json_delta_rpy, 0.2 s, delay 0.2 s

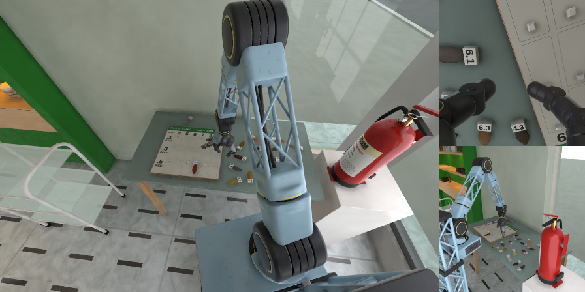R 613 21 78, 0 1 -100, 67 75 1, 38, tips 0 -32 175, 30 124 158, 0 29 178, -30 124 158. Camera 14 186 915, 61 -14 -78, -23 -97 0

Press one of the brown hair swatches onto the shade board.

{"arm": {"position": {"x": 0.9, "y": -54.5, "z": -0.3}, "rotation": {"roll": 0.2, "pitch": -0.1, "yaw": -7.4}, "index": {"index_x": 0.0, "index_y": 1.3, "index_z": -1.5}, "ring": {"ring_x": 0.0, "ring_y": 1.3, "ring_z": -1.5}}}
